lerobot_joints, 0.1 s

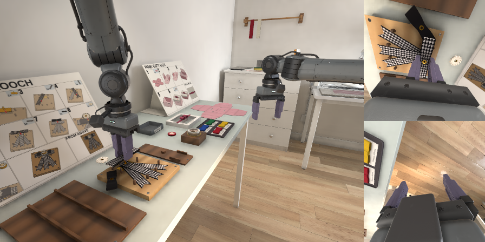R joints 15 -9 -31 78 6 -95 27, 463 12 74, 0 0 -100, 0 -100 0, 94. L joints 21 84 -65 90 -46 -6 53, 280 579 55, 0 0 -100, 63 78 0, 23. Torso joints 611. Base. Camera -258 500 344, 93 -16 -34, -17 -98 -1
{"right_j1.pos": 15.4, "right_j2.pos": -9.1, "right_j3.pos": -31.4, "right_j4.pos": 77.6, "right_j5.pos": 5.6, "right_j6.pos": -95.4, "right_j7.pos": 27.0, "right_grip.pos": 100, "left_j1.pos": 21.0, "left_j2.pos": 84.0, "left_j3.pos": -64.6, "left_j4.pos": 89.8, "left_j5.pos": -46.5, "left_j6.pos": -5.6, "left_j7.pos": 53.2, "left_grip.pos": 24, "t1.pos": 610.5, "forward.pos": 0.0, "left.pos": 0.0, "turn_left.pos": 0.0}

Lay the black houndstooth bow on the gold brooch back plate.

{"right_j1.pos": 15.4, "right_j2.pos": -9.1, "right_j3.pos": -31.4, "right_j4.pos": 77.6, "right_j5.pos": 5.6, "right_j6.pos": -95.4, "right_j7.pos": 27.0, "right_grip.pos": 100, "left_j1.pos": 21.0, "left_j2.pos": 84.0, "left_j3.pos": -64.6, "left_j4.pos": 89.8, "left_j5.pos": -46.5, "left_j6.pos": -5.7, "left_j7.pos": 53.3, "left_grip.pos": 18, "t1.pos": 610.5, "forward.pos": 0.0, "left.pos": -0.1, "turn_left.pos": 0.0}
